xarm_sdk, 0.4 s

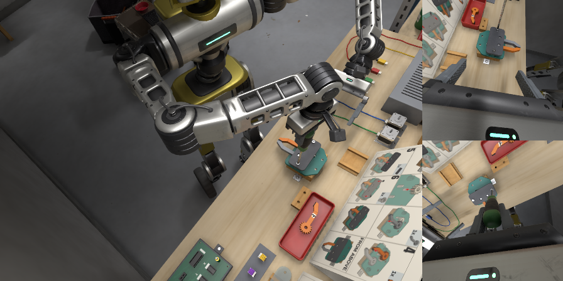R 422 53 229, -1 -2 -100, 9 -100 1, 29. L 363 225 119, 26 -72 -65, -94 -34 0, 110. Base. Camera 661 -258 881, -49 14 -86, 50 85 -15
right.set_servo_cartesian([422.4, 53.3, 228.7, 179.2, 0.6, 5.1])
right.set_gripper_position(225)
left.set_servo_cartesian([363.3, 224.5, 119.1, -179.9, -49.6, -70.0])
left.set_gripper_position(850)
base.move(0.0, 0.0, 0.0)

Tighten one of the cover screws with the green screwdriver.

right.set_servo_cartesian([423.6, 55.1, 223.6, 179.3, 0.4, -51.1])
right.set_gripper_position(0)
left.set_servo_cartesian([363.8, 224.6, 118.9, -180.0, -49.6, -70.0])
base.move(-0.1, 0.0, 0.0)
